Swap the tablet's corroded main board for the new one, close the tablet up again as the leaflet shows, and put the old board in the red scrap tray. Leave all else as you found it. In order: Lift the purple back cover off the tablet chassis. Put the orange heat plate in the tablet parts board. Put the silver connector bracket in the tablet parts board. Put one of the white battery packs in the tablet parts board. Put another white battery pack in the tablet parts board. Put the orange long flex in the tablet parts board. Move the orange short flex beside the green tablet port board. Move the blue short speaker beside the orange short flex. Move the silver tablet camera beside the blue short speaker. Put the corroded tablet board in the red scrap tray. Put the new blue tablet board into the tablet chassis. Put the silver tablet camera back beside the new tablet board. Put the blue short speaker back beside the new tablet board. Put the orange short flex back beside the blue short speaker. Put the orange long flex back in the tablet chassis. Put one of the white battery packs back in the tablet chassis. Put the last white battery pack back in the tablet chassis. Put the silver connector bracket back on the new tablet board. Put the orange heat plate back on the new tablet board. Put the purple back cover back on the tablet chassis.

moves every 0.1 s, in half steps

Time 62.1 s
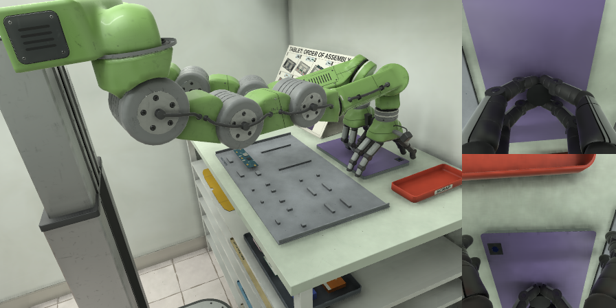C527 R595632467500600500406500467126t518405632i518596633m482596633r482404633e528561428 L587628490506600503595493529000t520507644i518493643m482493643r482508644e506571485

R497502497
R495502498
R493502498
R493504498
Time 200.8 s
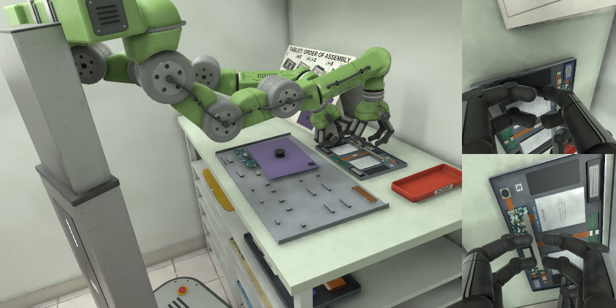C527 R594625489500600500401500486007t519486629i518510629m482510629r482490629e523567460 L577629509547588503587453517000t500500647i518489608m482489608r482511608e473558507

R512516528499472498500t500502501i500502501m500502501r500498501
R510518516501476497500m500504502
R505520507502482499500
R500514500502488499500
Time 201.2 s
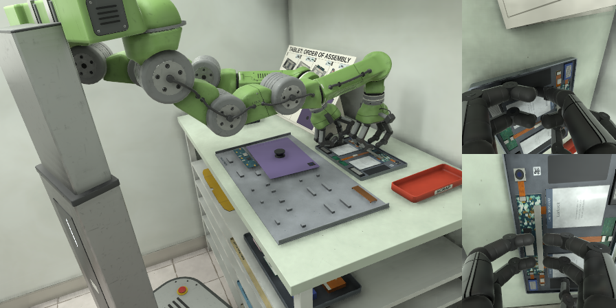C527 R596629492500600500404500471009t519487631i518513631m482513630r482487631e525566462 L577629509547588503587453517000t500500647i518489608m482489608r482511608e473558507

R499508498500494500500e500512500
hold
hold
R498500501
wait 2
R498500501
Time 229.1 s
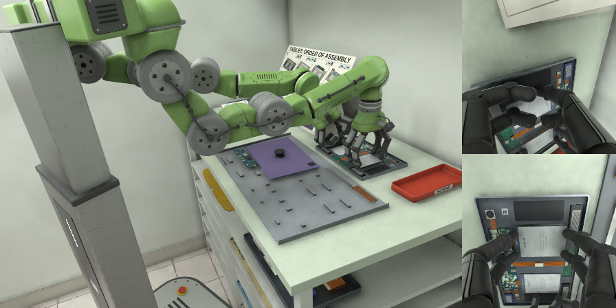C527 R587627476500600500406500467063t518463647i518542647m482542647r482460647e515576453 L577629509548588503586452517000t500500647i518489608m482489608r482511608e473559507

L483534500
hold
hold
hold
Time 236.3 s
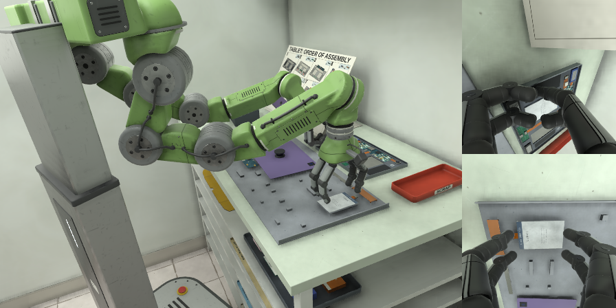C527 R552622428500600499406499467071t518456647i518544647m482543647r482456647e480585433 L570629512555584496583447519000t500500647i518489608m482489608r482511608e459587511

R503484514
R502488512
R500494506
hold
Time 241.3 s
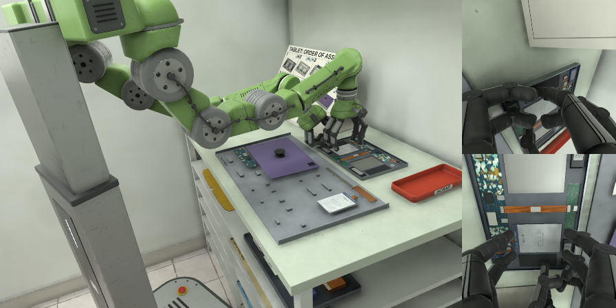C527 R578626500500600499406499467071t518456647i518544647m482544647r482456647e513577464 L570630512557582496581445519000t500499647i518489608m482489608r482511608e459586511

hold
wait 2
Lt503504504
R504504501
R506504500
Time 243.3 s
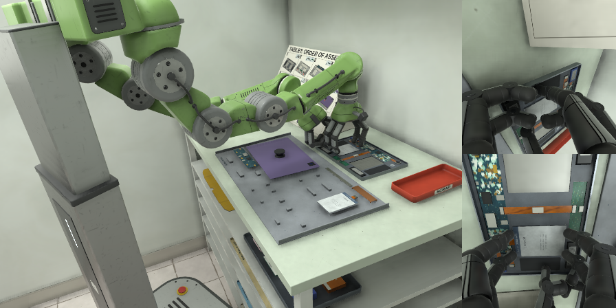C527 R579629500500600499405500468071t518456647i518544647m482544647r482456647e514578465 L571630512557582496581445519000t500503649i518489608m482489608r482511608e459586511

R502512499 Lt503501502
R502510499 Lt502500501
R502512499
Lt502499501
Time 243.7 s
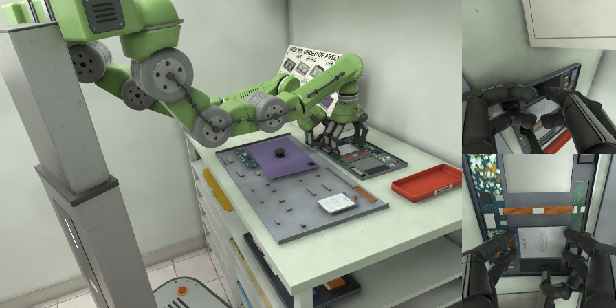C527 R580629500500600499405500468071t518457647i518544647m482544647r482456647e514579465 L570630512557582496581445519000t500504649i518489608m482489608r482511608e459586511

R502510499i500499500m500499500 Lt503498500
L497536499t503497500
Lt503496500
R499508498 L496538499t503496500
L495538498t503495499
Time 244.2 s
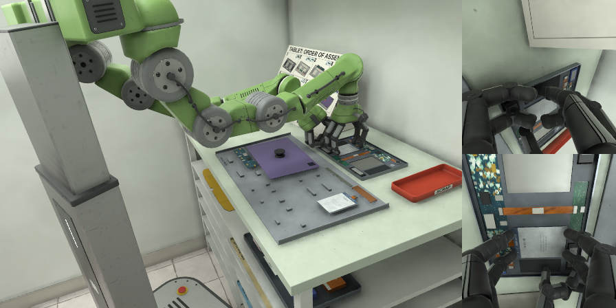C527 R580629500500600499405500468071t518456647i518544646m482544646r482456647e514579465 L571630512557582496581444519000t500503648i518489608m482489608r482511608e459586511

Ri500499500
R502508499i500499500 Lt503494499
Rr500501500
Lt503493499
hold
Lt503492498
Rt500505500i500494500m500494500r500506500
Rt500511500i500488500m500488500r500511500 Lt503492498
Rt500512500r500512500 Lt503491497
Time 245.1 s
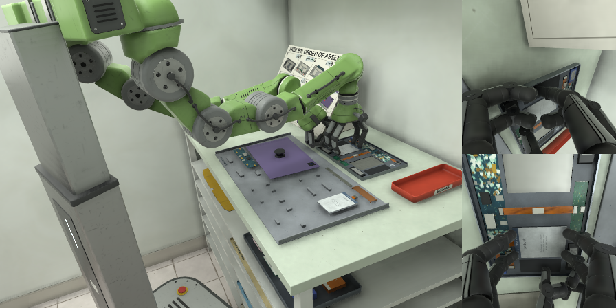C527 R580629500500600499405500468064t518462647i518542647m482542646r482459647e514579465 L571630512557582496581444519000t500502648i518489608m482489608r482511608e459586511

R500510500t500506500i500499500m500497500r500507500
Rt500507498i500485498m500485498r500513498 Lt503490497
R502510499t500517496i500470494m500470494r500527494
Rt500525493i500459489m500459489r500538489 Lt503490497
hold
Lt503489496
R500508500
hold
Lt503488496
hold
R502502499 Lt503488495
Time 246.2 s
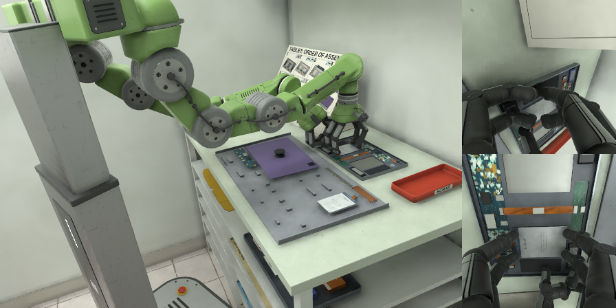C527 R580629500500600500405500468063t518463647i518543647m482542647r482461647e514579465 L571630512557582496581444519000t500501647i518489608m482489608r482511608e459586511

R500504500
R500506500 Lt504488495
hold
R500504500
hold
R500502500 Lt504488495
hold
R500500500 Lt504487495
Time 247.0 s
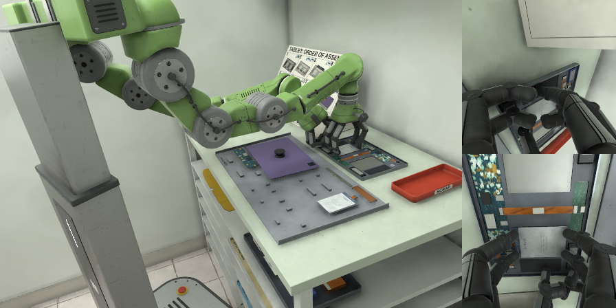C527 R580629500500600500405500468063t518463647i518542647m482542647r482460647e513579464 L571630512557582496581444519000t500501647i518489608m482489608r482511608e460586511

R500498500
Lt503487496
R500496500
hold
R500494500
hold
R500492500
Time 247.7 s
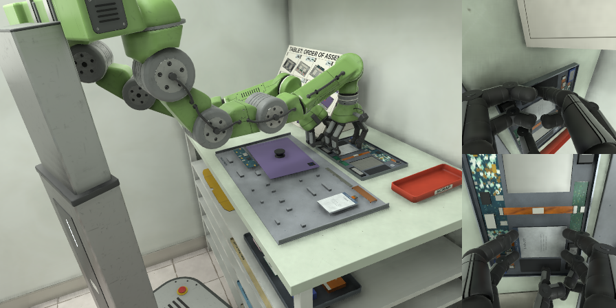C527 R580629500500600500405500468063t518463647i518542647m482542647r482460647e513579464 L572630512557582496581444519000t500499647i518489608m482489608r482511608e459586511

hold
R500494500
R500500500 Lt504488495
R501498502
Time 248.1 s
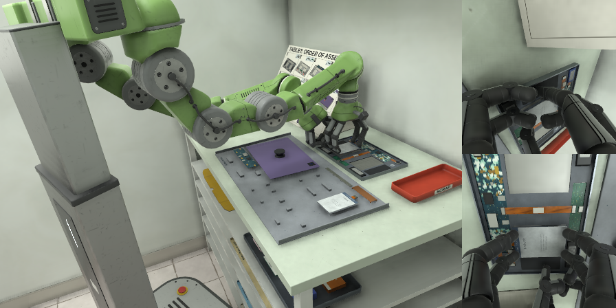C527 R580628500500600499405500468063t518463647i518542647m482542647r482460647e514578464 L571630512557582496581444519000t500500647i518489608m482489608r482511608e459586511

R500498500
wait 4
Lt504488495
R498500501
hold
hold
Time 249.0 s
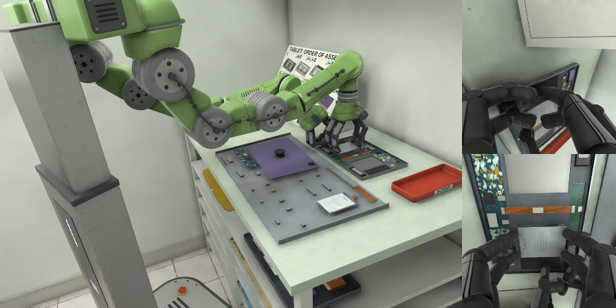C527 R579627500500600499405500468063t518463647i518542647m482542647r482460647e513578464 L571630512557582496581444519000t500500647i518489608m482489608r482511608e459586511

R498500501 Lt504488495
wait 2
R501494502
R500484500
R498472494
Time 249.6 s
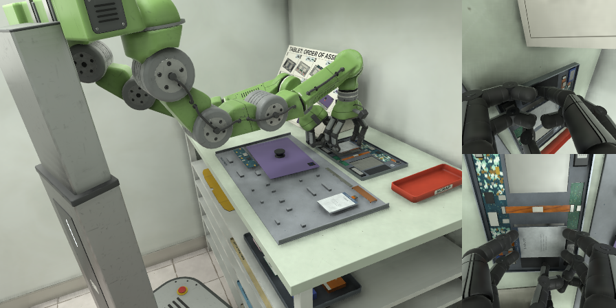C527 R579626500500600499405500468063t518463647i518542647m482542647r482460647e513577465 L571630512557582496581444519000t500500647i518489608m482489608r482511608e459586511

R493466486 Lt503488495
R479474465
R463488445
R455498433
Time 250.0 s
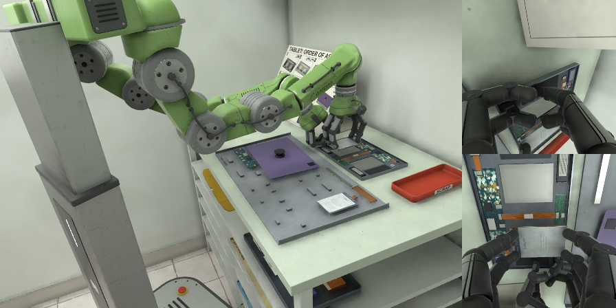C527 R575621493501600500405500468063t518463647i518542647m482542647r482460647e509578460 L571630512557582496581444519000t500500647i518489608m482489608r482511608e460586511

R454498432
R456500431
R453502430499500503500e448498457
R453502430 Le500502500
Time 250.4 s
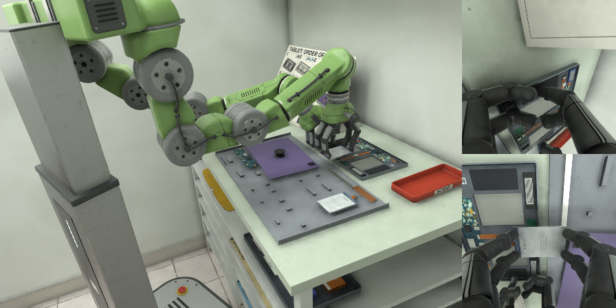C527 R566621479501600500405501468063t518463647i518542647m482542647r482460647e498580451 L571630512557582496581444519000t500500647i518489608m482489608r482511608e460585511

R453502430
R453506430
R456498431
R454502432e451508471
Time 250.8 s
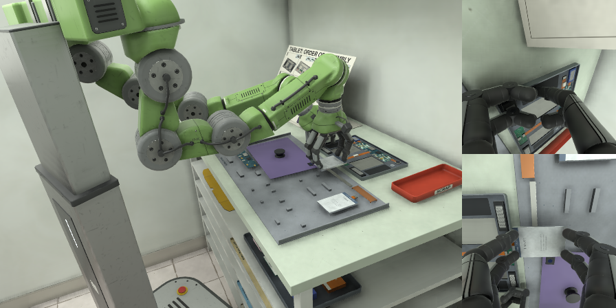C527 R556621465501600500405501468063t518463647i518542647m482542647r482460647e486582443 L571630512557582496581444519000t500501647i518489608m482489608r482511608e460586511

R457502433
R456502431 Lt504487495
R457502435
R466512448 Lt504486495
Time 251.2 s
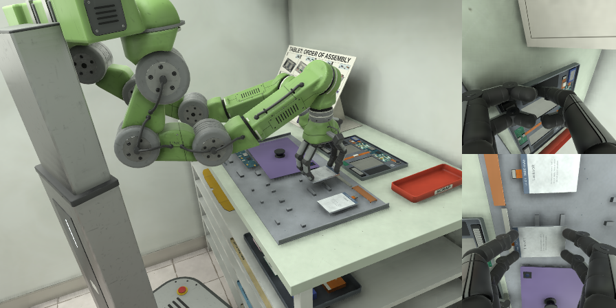C527 R547621451501600500405501468063t518463647i518542647m482542647r482460647e476585438 L571630512557582496581444519000t500501647i518489608m482489608r482511608e460587511

R477522466
R489524481 Lt503486495
R496520495
R502512499
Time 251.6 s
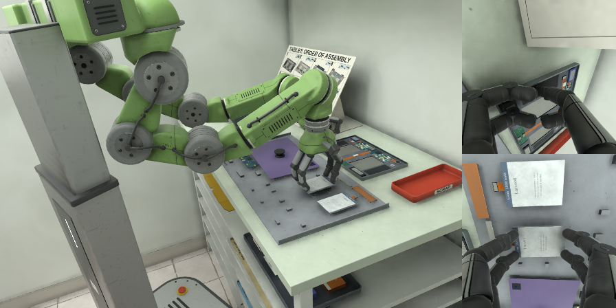C527 R543625446500600500405500468063t518463647i518542647m482542647r482460647e473588437 L571630512557582496581444519000t500500647i518489608m482489608r482511608e460587511

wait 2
Lt503486494
R501500502
R501502502
R501504502
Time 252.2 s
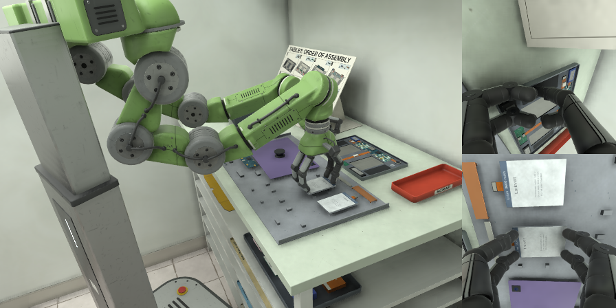C527 R544625446500600500405500468063t518463647i518542647m482542647r482460647e473588437 L571630512557582496581444519000t500500647i518489608m482489608r482511608e460587511

R502504499 Lt504486494
R502504499
R502506499
R501506502
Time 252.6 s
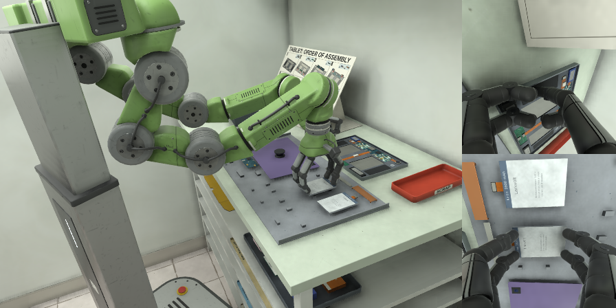C527 R544626446500600500405500468063t518463647i518542647m482542647r482460647e473589437 L571630512557582496581444519000t500500647i518489608m482489608r482511608e460587511

R501504502
R501504502
R500504500
R500504500
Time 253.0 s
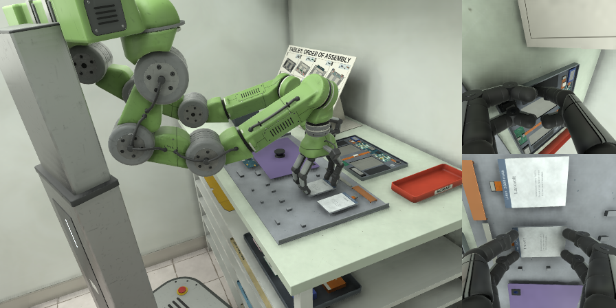C527 R544627446500600500405500468063t518463647i518542647m482542647r482460647e473590437 L571630512557582496581444519000t500500647i518489608m482489608r482511608e460587511

R500500500 Lt504486493
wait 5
Rt500523494i500462490m500462490r500536490 Lt503486494
Rt500513497i500476496m500476496r500522496
Rt500499499i500493499m500493499r500504499
Rt500494500i500501500m500501500r500496500 Lt503485494
Rt500493500i500502500m500502500r500496500
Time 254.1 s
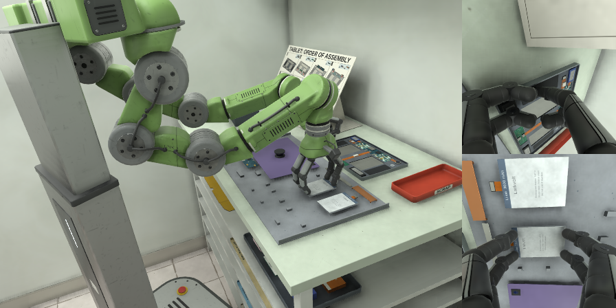C527 R544627446500600500405500468063t518461646i518541646m482541647r482459647e473590437 L571630512557582496581444519000t500500646i518489608m482489608r482511608e460587511

Rt500494500r500497500
Rt500498500
hold
Rr500501500
Rr500501500
R501500502
R501496502
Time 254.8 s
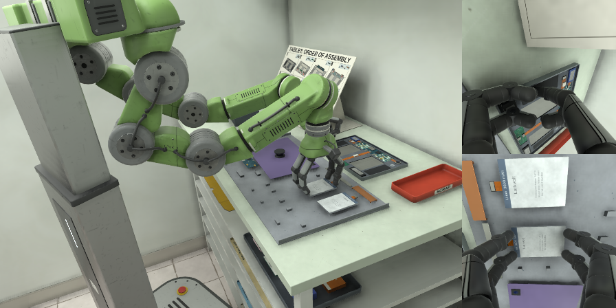C527 R544627446500600500405500468071t518456646i518543647m482543647r482457647e473590437 L571630512557582496581444519000t500500647i518489608m482489608r482511608e460587511

R503492501 Lt504485494
R502486499
R505482502
R507478508
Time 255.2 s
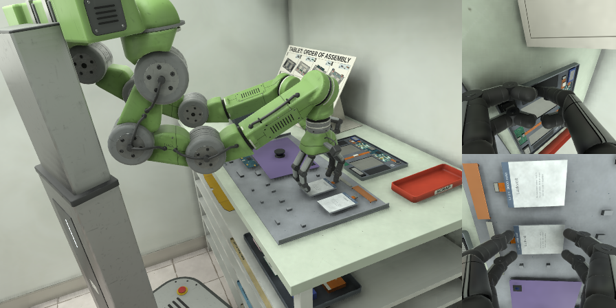C527 R544624446500600500405500468071t518456646i518544647m482543647r482457647e473588437 L571630512557582496581444519000t500500647i518489608m482489608r482511608e460587511

R514476514
R518478519 L489540498
R520484520
R521488522
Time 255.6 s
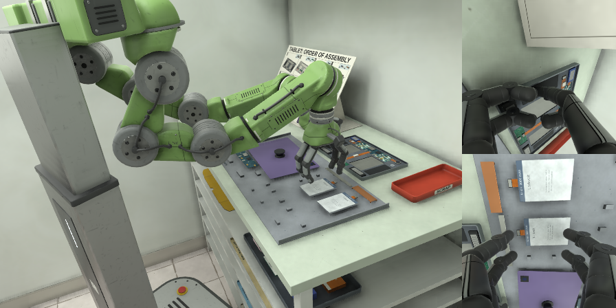C527 R548620450500600499405499468071t518456646i518544647m482543647r482457647e477584438 L571630512557582496581444519000t500500647i518489608m482489608r482511608e460587511

R517492517
R508498510
hold
hold
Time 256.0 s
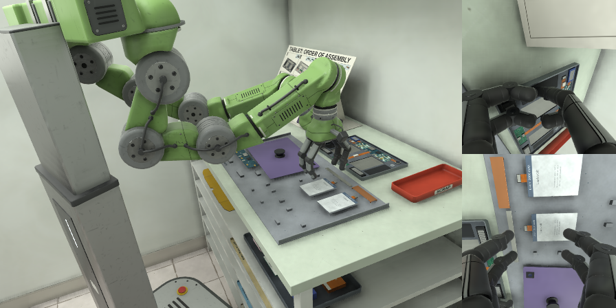C527 R550619452500600499405499468071t518456646i518544647m482543647r482457647e480583439 L571630512557582496581444519000t500500647i518489608m482489608r482511608e460587511

hold
Rt500499500i500501500m500501500r500499500
Rt500492502i500508502m500508502r500492502
Rt500484503i500519502m500519502r500481502
Rt500474500i500526500m500526500r500474500
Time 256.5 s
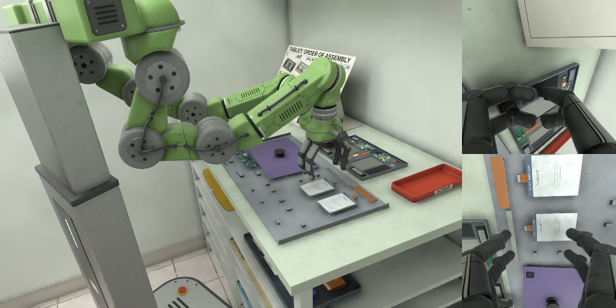C527 R550619452500600500405500468087t518448648i518552649m482552649r482449648e480583439 L571630512557582496581444519000t500500647i518489608m482489608r482511608e460587511

Rt500477498i500522498m500522498r500477498
Rt500486498
Rt500495499
hold
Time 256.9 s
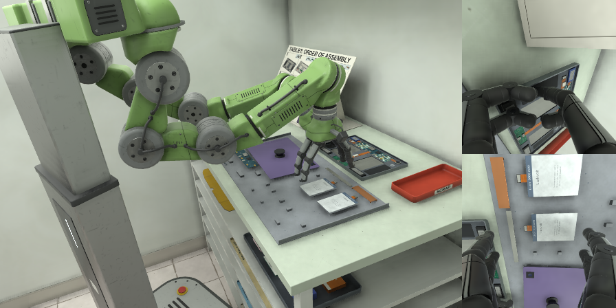C527 R550619452500600500405500468126t518426647i518573647m482573647r482427647e480583439 L571630512557582496581444519000t500500647i518489608m482489608r482511608e460587511

Ri500501500m500501500
R503500503t500506500i500495500m500495500r500505500
R507500508t500512500i500489500m500489500r500511500 L489538498t503486494
R514502516t500511500i500488500m500489500r500512500 L489534498
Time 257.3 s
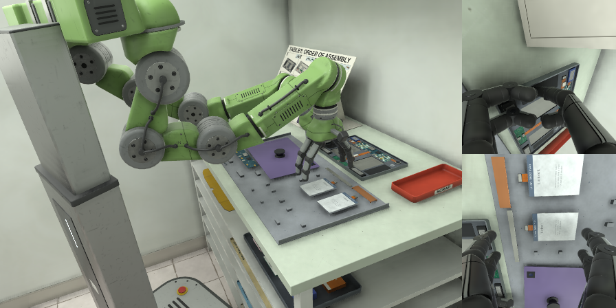C527 R550619453500600500405500468120t518432647i518568647m482568647r482432647e480583439 L571630512557582496581444519000t500500647i518489608m482489608r482511608e460587511

R522502526t500509499i500489499m500490499r500511499 L489528498
R532504535t500506500i500489500m500489500r500511500 L489522498
R538504546t500505500i500489500m500489500r500512500 L489514498
R539504550t500505500i500488500m500488500r500512500 L489506498
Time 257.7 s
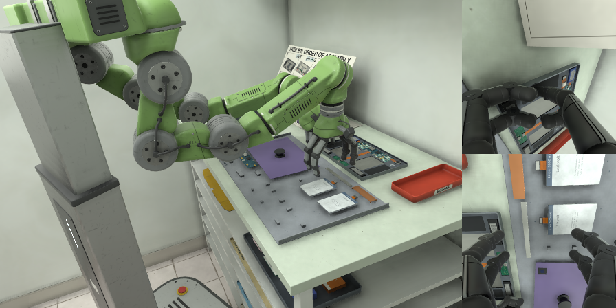C527 R557620459499600499405499468095t518442647i518554647m482554647r482446647e487583442 L571630512556583496582445519000t501500647i518489608m482489608r482511608e460587511

R538502552t500507500i500488498m500489499r500512498e542492523 L490500497t503486493
R538502552t500508500i500488493m500489494r500512493e540484524 L490496497499500504500
R541500553t500508500i500487487m500488489r500513487e541480526 L489492493502500506500e507494495
R541504553t500509498i500488486m500487485r500512486 L490490491502500506500t500498499
